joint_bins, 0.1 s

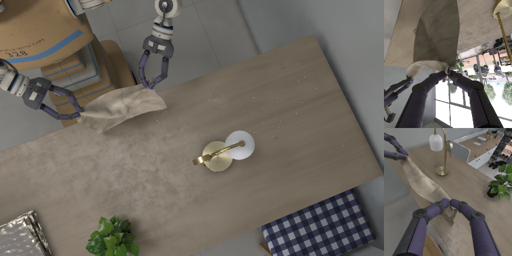R joints 151 -2 -105 85 -40 14 -117, 456 126 1081, 54 58 -61, 73 -68 0, 0, tips 0 -5 147, 0 11 147. L joints 142 73 -87 96 -77 30 -1, 457 364 1080, 62 -56 -56, 68 74 1, 0, tips 0 7 147, 0 -10 148. Torso joints 308. Camera 772 382 1937, -16 6 -99, 36 93 0

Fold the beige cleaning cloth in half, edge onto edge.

128 128 128 128 128 128 128 1 128 128 128 128 128 128 128 128 128 128 128 128 128 0 128 128 128 128 128 128 128
